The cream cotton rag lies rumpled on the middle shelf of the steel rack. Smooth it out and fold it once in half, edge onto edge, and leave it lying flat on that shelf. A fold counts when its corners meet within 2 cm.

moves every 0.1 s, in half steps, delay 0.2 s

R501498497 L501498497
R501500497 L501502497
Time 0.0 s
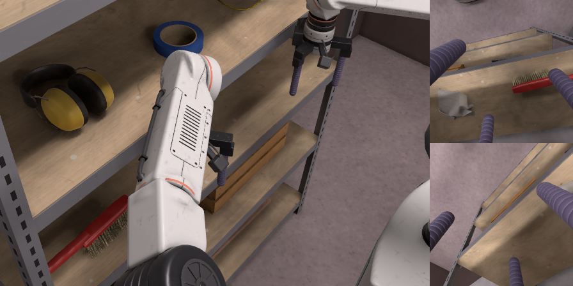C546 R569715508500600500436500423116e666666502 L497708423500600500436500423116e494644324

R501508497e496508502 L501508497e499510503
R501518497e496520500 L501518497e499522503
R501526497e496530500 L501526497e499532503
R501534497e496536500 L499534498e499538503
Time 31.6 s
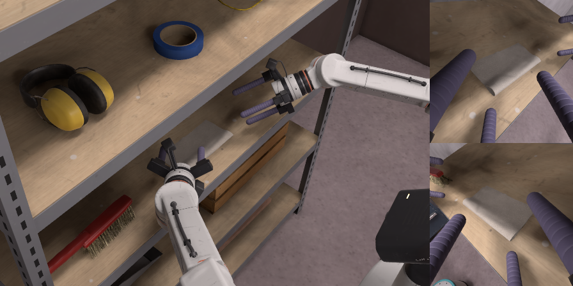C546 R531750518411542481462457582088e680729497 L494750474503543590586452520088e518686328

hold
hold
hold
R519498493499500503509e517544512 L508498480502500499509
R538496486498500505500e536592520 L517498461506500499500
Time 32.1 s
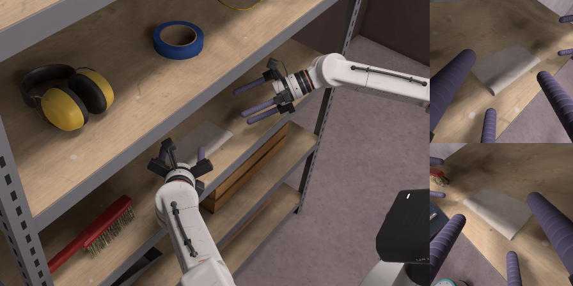C546 R531750518411542481462457582088e680730497 L494750474503543590586452520088e518686328

R548496484498500505520e539608517 L522496454507500501519
R549496483500500504500e536610509 L520498450506500499500
R552498484499498507500e530610503 L522498449506500499500
R554498483499498507508 L524498448506500499508
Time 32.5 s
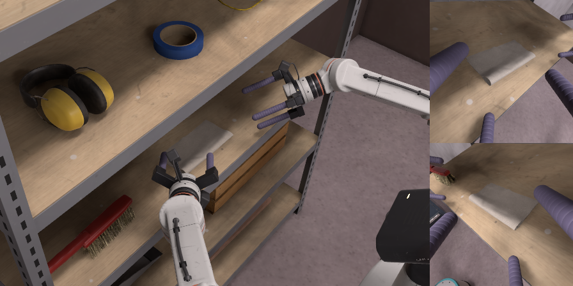C546 R541749515410538481464457583108e689752500 L498750465503539592586451518108e512691315

R556498482498500505500 L525498446506502499500
R551498482498500505500e517574485 L522498449506502499500
R531500490 L513500472504500500500e479532466
R511500495500498500500 L505500491
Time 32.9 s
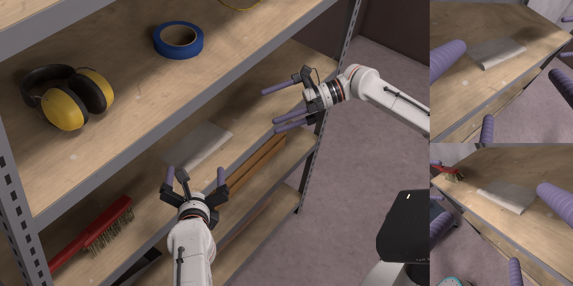C546 R553749513407533481467456583116e694774498 L504749454503534594585450515116e507700300

hold
hold
hold
hold
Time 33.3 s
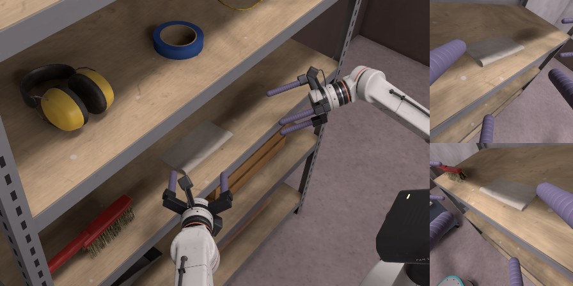C546 R554749512408533480467456583116e695776498 L504750453503533594585450515116e506701299

hold
hold
hold
hold
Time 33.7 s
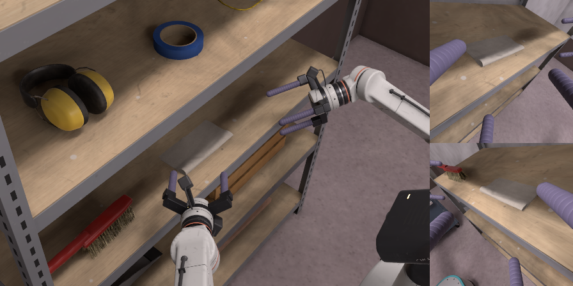C546 R554749512408533480467456583116e695776498 L504750453503533594585450515116e506701299

hold
hold
hold
hold
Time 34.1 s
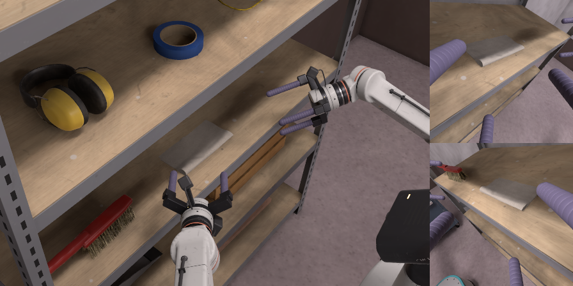C546 R554749512408533480467456583116e695776498 L504750453503533594585450515116e506701299

done
